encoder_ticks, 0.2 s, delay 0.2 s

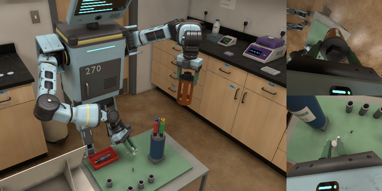R joints 78 27 -107 102 -153 52 73, 477 -41 88, 55 29 -78, 48 -88 0, 19. L joints 123 29 -106 67 -68 97 144, 542 228 445, 0 1 -100, 96 29 0, 75. Torso joints 518. Base. Camera 1243 -558 978, -68 51 -52, 58 81 3
2933,2357,836,3203,312,2636,2876,19,3452,2374,845,2813,1269,3149,3682,75,518,0,0,2048

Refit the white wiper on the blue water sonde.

3063,2368,857,3278,464,2674,2809,8,3452,2374,845,2812,1269,3149,3682,62,518,0,0,2048
